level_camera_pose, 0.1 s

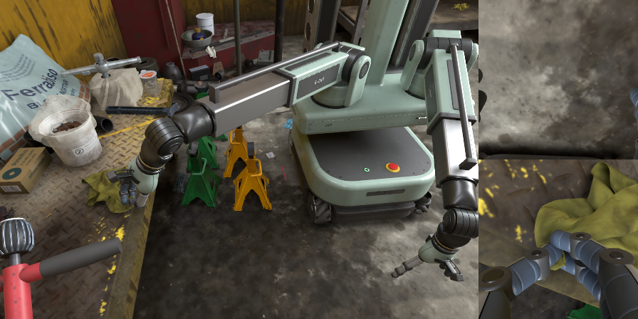R -302 554 462, -56 83 3, -49 -36 79, 0, tips 0 -5 146, 12 1 147, -12 5 148. L 499 828 389, 0 100 0, -100 0 -8, 126, tips 0 75 145, 12 -74 147, -12 -74 147. Camera 1024, -3 68 73, 100 4 0
R425639366444583503451464579000t500500500i500500500m500500500 L625707347500600500400500492126t500500500i500500500m500500500

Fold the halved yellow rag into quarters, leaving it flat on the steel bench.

R425636366444583503451464579000t500515492i500488494m500486493
